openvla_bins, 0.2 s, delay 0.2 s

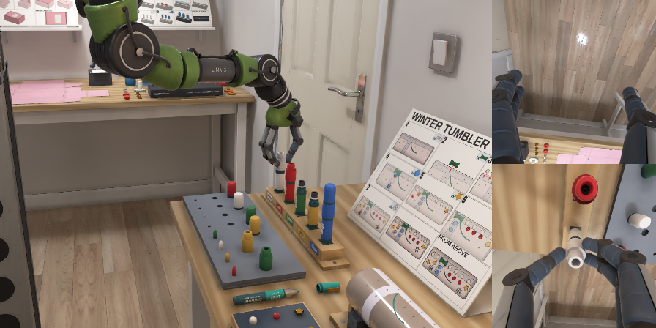R 89 -14 1291, -2 94 33, -88 14 -46, 21, tips 0 -19 145, 12 19 146, -12 19 146. L -477 -364 1859, -2 94 33, -93 10 -35, 126, tips 0 75 145, 12 -74 147, -12 -74 147. Base. Camera 519, 2 -94 -33

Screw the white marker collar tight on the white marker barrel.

128 128 128 128 128 128 4 128 138 124 128 120 124 128 120 124 128 128 128 128 128 128 255 128 128 128 128 128 128 128 128 128 128 128 128
